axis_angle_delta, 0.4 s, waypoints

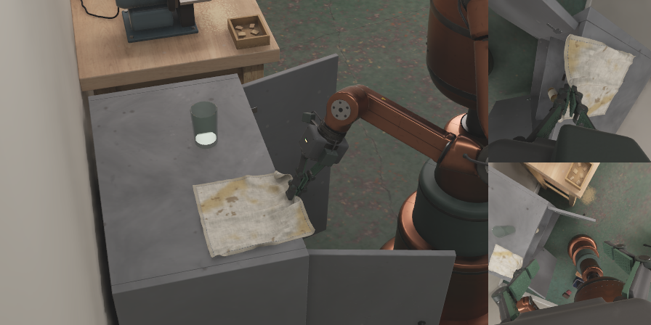R 501 94 1326, 0 0 -100, 0 -100 0, 138. L 289 578 938, 31 32 -90, 63 64 44, 3. Camera -309 1710 2177, 41 -62 -67, -85 -53 -3

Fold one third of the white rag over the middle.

right position: 0.0 0.0 0.0
left position: 0.5 0.6 2.0; rotation: -0.71 0.70 0.00 13.9; gripper: 0.0
